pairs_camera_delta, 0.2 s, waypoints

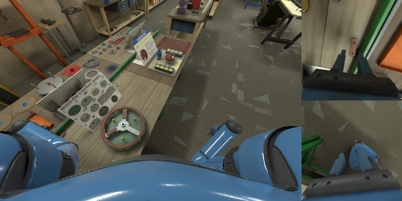R 437 264 722, 0 56 83, 35 78 -52, 40. L -716 261 738, -6 54 84, -95 -29 11, 36. Base. Camera 848, 0 -55 -83

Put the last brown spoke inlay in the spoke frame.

R: position x=+0 y=+0 z=+0 rotation rx=+0.0 ry=+0.1 rz=+0.2 | L: position x=-9 y=+8 z=+13 rotation rx=+0.5 ry=-1.8 rz=-1.8 | base forward=+0 left=+0 turn_left=+0.0
